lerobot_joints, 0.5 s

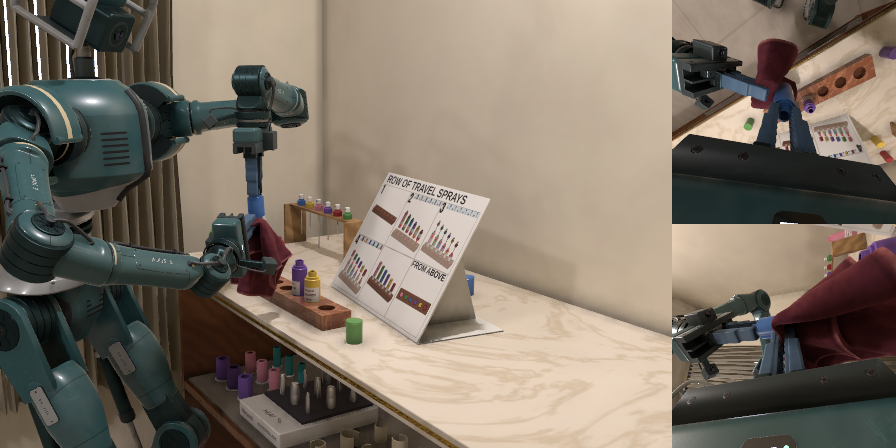R joints 53 47 -87 104 13 44 -46, 377 3 209, -4 97 26, 0 26 -97, 5. L joints 95 23 -78 110 99 -101 92, 374 39 271, 1 -1 -100, -8 100 -1, 16. Torso joints 410. Base. Camera 948 -1338 497, -28 94 -20, 96 28 0
{"right_j1.pos": 53.4, "right_j2.pos": 46.6, "right_j3.pos": -87.3, "right_j4.pos": 104.2, "right_j5.pos": 13.4, "right_j6.pos": 43.6, "right_j7.pos": -45.6, "right_grip.pos": 4, "left_j1.pos": 95.4, "left_j2.pos": 23.4, "left_j3.pos": -78.1, "left_j4.pos": 109.9, "left_j5.pos": 98.9, "left_j6.pos": -100.7, "left_j7.pos": 92.3, "left_grip.pos": 14, "t1.pos": 410.0, "forward.pos": 0.0, "left.pos": 0.0, "turn_left.pos": 0.0}

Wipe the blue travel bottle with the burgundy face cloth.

{"right_j1.pos": 52.7, "right_j2.pos": 46.1, "right_j3.pos": -87.0, "right_j4.pos": 103.5, "right_j5.pos": 13.0, "right_j6.pos": 44.1, "right_j7.pos": -45.9, "right_grip.pos": 0, "left_j1.pos": 95.0, "left_j2.pos": 23.3, "left_j3.pos": -76.8, "left_j4.pos": 109.3, "left_j5.pos": 99.3, "left_j6.pos": -101.6, "left_j7.pos": 63.8, "left_grip.pos": 0, "t1.pos": 409.4, "forward.pos": 0.0, "left.pos": 0.0, "turn_left.pos": 0.0}
